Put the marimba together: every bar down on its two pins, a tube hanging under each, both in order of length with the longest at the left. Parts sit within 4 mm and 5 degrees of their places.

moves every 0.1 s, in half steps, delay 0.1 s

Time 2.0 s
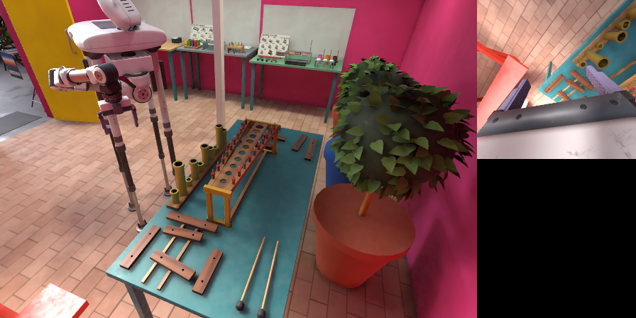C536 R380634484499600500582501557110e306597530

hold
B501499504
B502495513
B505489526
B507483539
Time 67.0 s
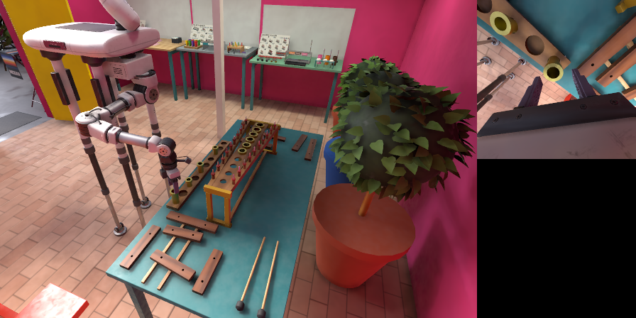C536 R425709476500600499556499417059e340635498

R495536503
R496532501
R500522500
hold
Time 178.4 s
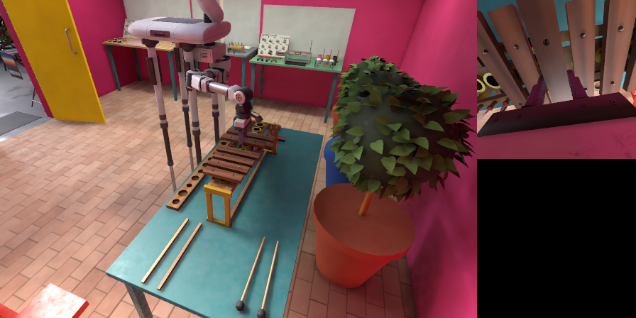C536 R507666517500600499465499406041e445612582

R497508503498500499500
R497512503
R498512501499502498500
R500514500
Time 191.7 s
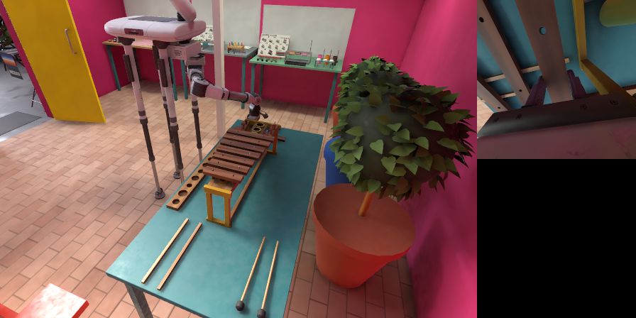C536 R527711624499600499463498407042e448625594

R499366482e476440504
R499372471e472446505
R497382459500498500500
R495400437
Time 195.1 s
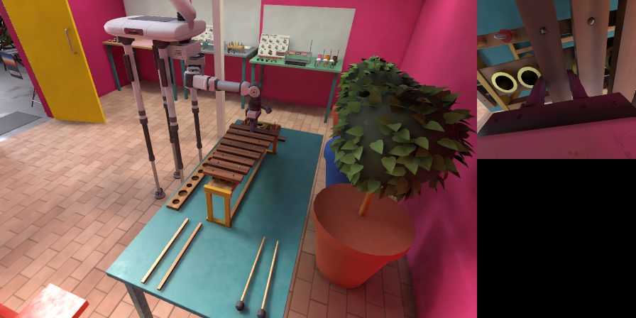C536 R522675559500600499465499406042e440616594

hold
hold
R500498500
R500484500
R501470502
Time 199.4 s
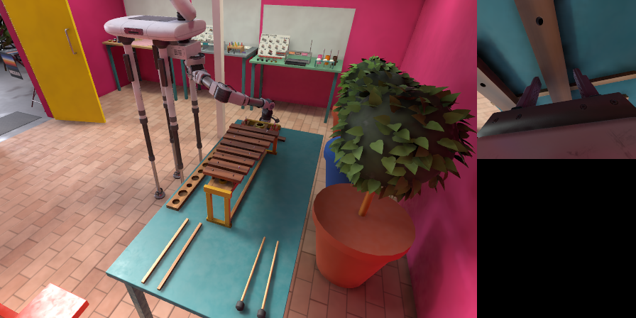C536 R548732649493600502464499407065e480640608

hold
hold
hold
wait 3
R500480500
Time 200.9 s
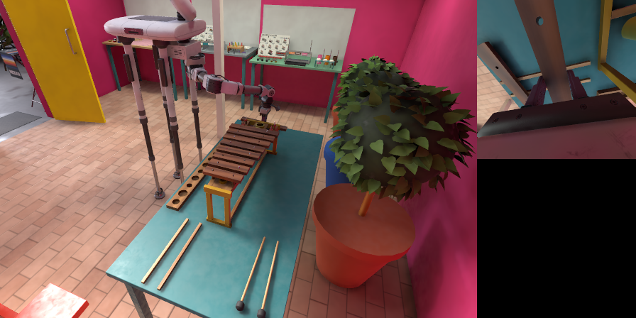C536 R544702634494600501464499407042e469625601

R485396428499500498500
R483400422499500496500
R481406414
R479416406499500496500
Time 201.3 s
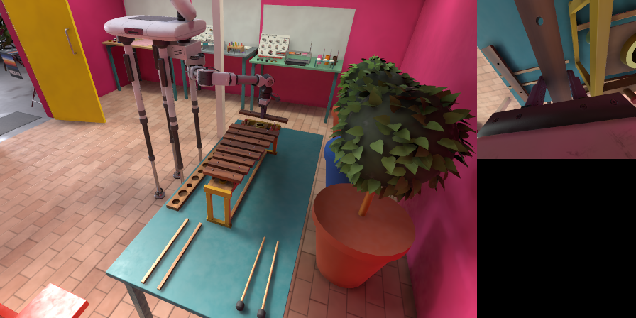C536 R541681619496600501465499407042e458614598

R479426400499500496500
R476442397497500497500
R477454400497500497500
R482468418
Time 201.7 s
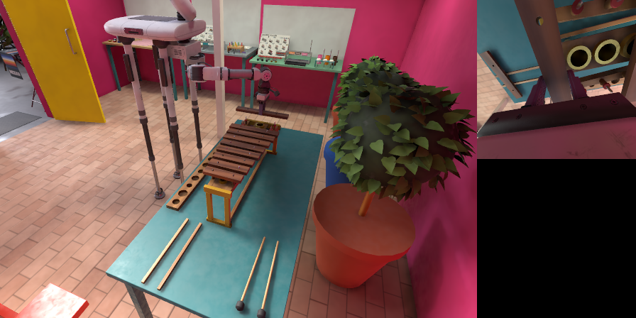C536 R536667598498600500465499406042e448608597

R486480440
R493500465
R495514483
R499514496
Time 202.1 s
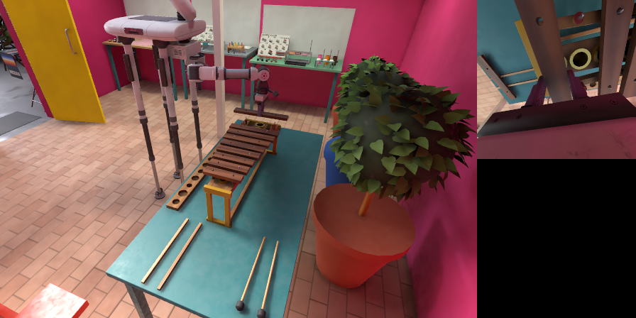C536 R533664587499600499465499406042e445607597

hold
hold
hold
R500508500
R502516499
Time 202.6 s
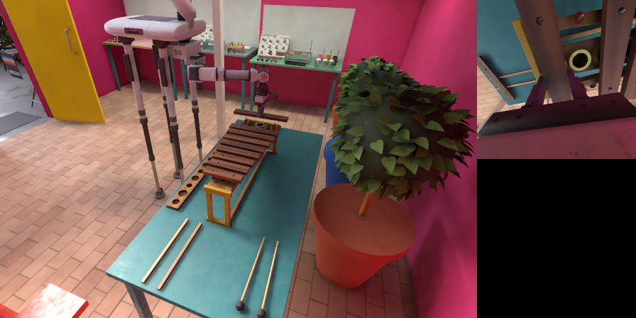C536 R533666587499600499465499407042e445608596

R502520499
R500520500
R500522500
R500522500
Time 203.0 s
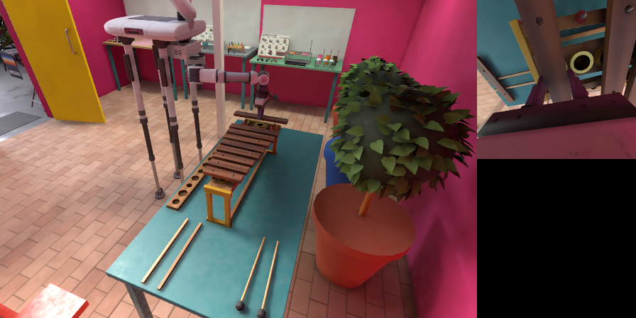C536 R533670587499600499465499406042e445610596

R500522500
R500522500
R500514500
hold
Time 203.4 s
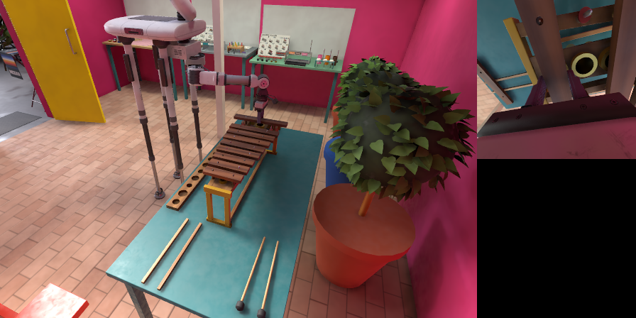C536 R533675587499600499465499407042e445612596

hold
R500502500500500500514
R500502500500500500507
hold
hold
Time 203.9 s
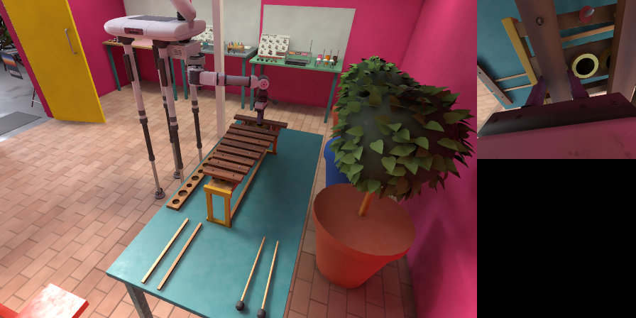C536 R533675587499600499465498406045e445612596

hold
hold
R500492500
R500476500
R501466504
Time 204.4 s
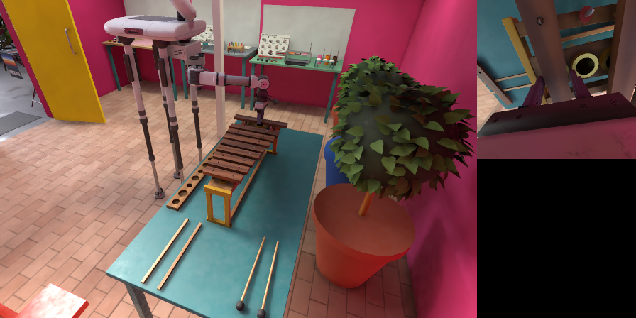C536 R533674587499600499465499406049e445612596

R501466512
R503476532502500499516
R506488554
R510500582500498500500
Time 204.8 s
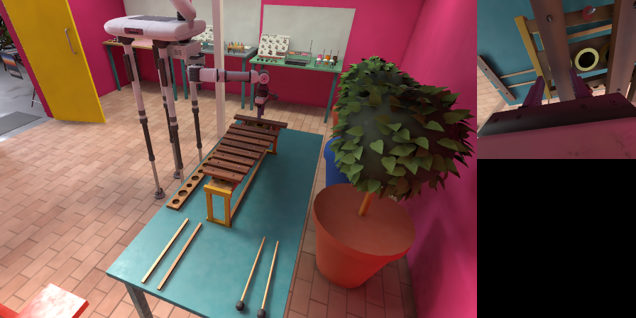C536 R534668591499600499465499407049e445609596

R512506607
R514514621500496500500
R514526622500496500500
R514542621500496500500e543516507
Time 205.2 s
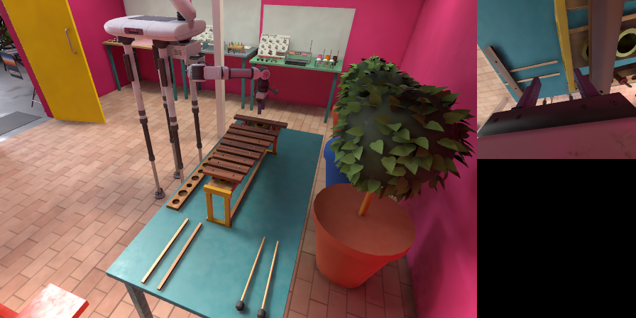C536 R537670613499600499466499406065e448607597

R513554617500496500500
R512562613502496499500
R511568609502496499500
R512574605502496499500
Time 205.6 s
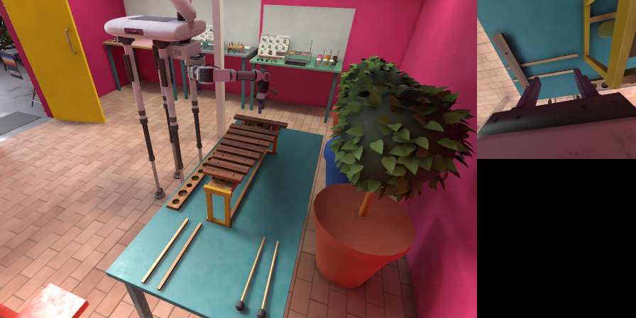C536 R539682637500600499469499405065e458611599

R513578602500496500500
R513580600500496500500
R511582601
R510582599502498499500
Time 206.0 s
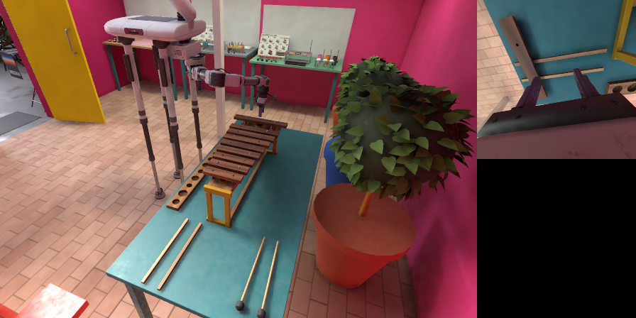C536 R542698658499600499472499404065e473617604

R510582597500496500500
R509576587
R507564573e549546536
R505550548
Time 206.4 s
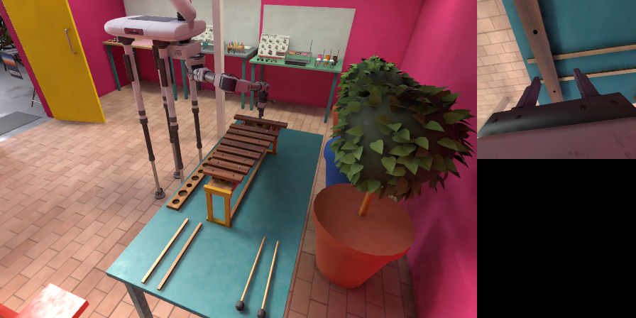C536 R544715677499600499474498404065e487627613

R503542526
R502530508
R501514502
hold
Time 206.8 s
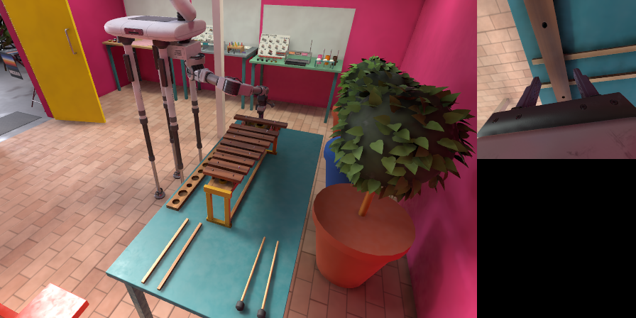C536 R545722682499600499474499404065e492633617

R500500500
hold
R501508498
R501520498
R501530498501498498500
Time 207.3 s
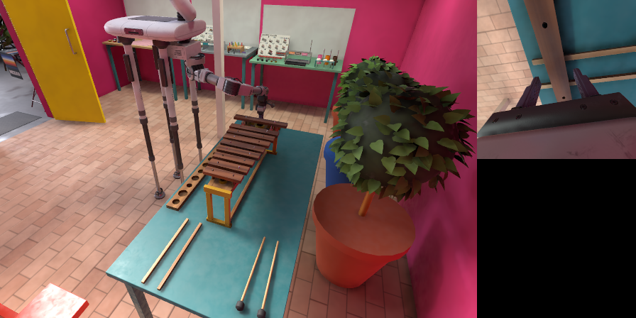C536 R545723682499600499474499404065e492634617

R501536498
R504534499
R502530499
R500520500
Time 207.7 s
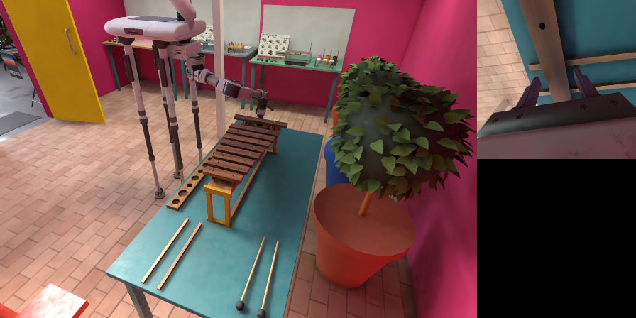C536 R545730682500600500474500403065e493638618

hold
hold
R500500500500500500464
hold
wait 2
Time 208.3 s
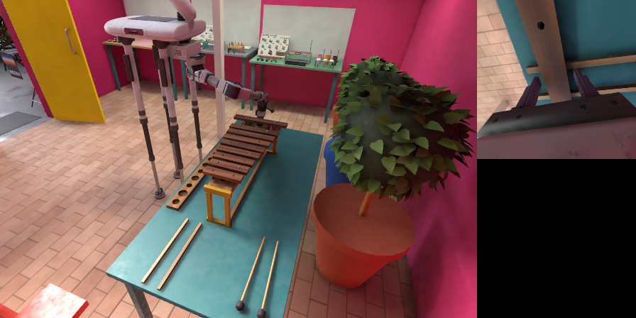C536 R545732682500600500474500403065e493639618

hold
hold
hold
hold
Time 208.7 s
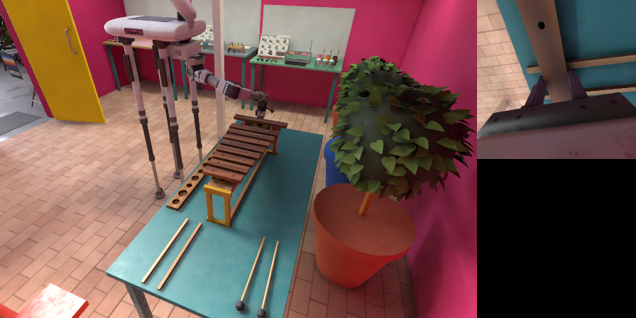C536 R545732682500600500474500403042e493639618

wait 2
R500480500
R499460498
R497446482
R494440462
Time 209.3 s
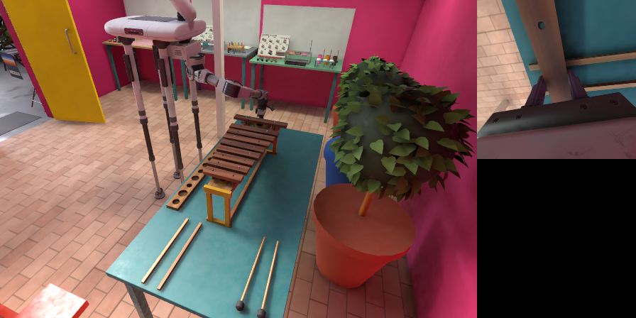C536 R545727681501600500475500403042e492637617

R492426440500502500500
R488416426
R487410414
R486408410498502501500
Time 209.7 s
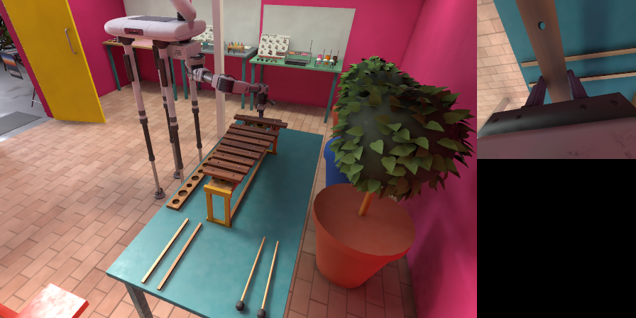C536 R543712668501600500474500404042e484627610

R486408410
R486410410501504502500
R487412406501504502500
R487416404500504500500
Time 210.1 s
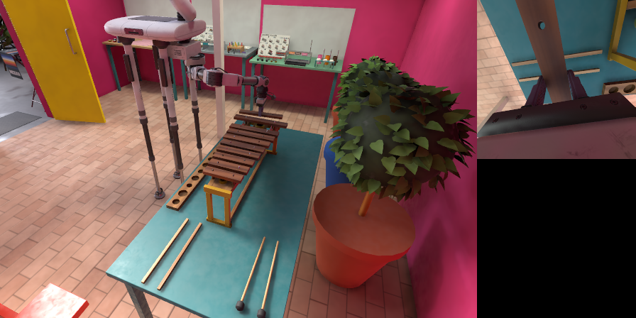C536 R540693650500600500472500404042e469616603

R484420401
R483426397500504500500
R483434393e443482488
R484442388498504501500e450488491
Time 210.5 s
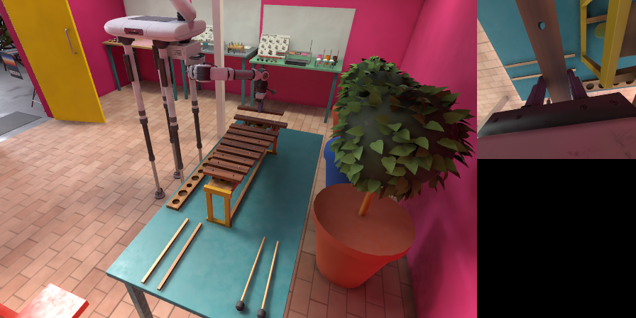C536 R537677629500600500469500405042e455608599

R483450382498504501500
R482458379498504501500
R481470377500504500500
R481478377500504500500
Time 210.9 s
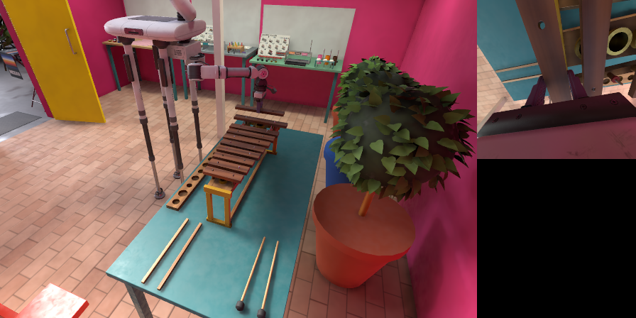C536 R533667604500600499467499405042e445606597

R480484381
R482486389498504501500
R486492409
R490496432
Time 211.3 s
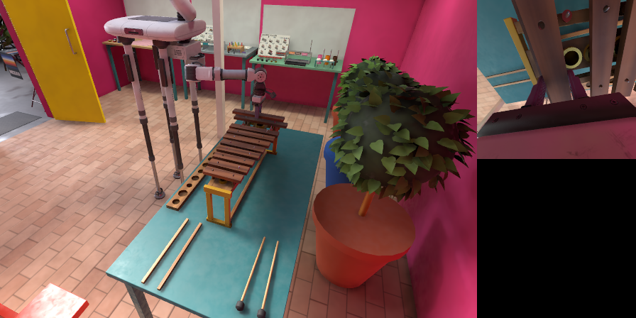C536 R529664580500600499465499406042e441607596

R495508460
R499516480
R500516494
hold
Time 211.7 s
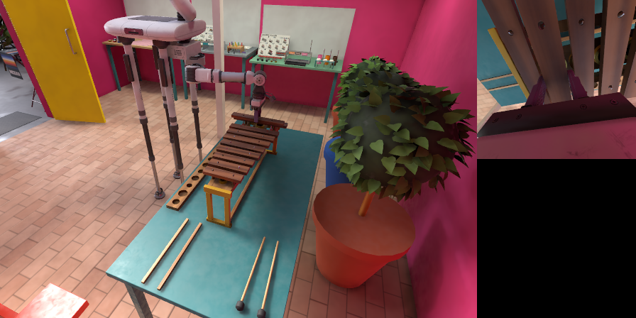C536 R528666573500600499465499406042e442609596

hold
hold
R498504501
R499510502502500501500
R499512502
